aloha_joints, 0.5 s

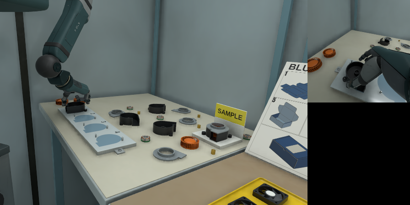R joints 1 90 128 -86 49, 381 27 45, 35 45 -82, 78 -62 -1, 56, tips 15 -2 124, 15 95 125, 6 43 74. Torso joints 916. Base. Camera -354 -562 286, 92 31 -24, 33 -94 5
[0.026, 1.570, 2.232, -1.509, 0.857, 0.58, 0.015, -0.002, 0.124, 0.015, 0.095, 0.125, 0.006, 0.043, 0.074, 0.916, 0.000, 0.000, 0.000]

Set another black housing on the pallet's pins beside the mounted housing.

[0.219, 1.402, 2.245, -1.341, 0.826, 0.58, 0.015, -0.001, 0.124, 0.015, 0.095, 0.125, 0.006, 0.043, 0.074, 0.916, 0.000, 0.000, 0.000]
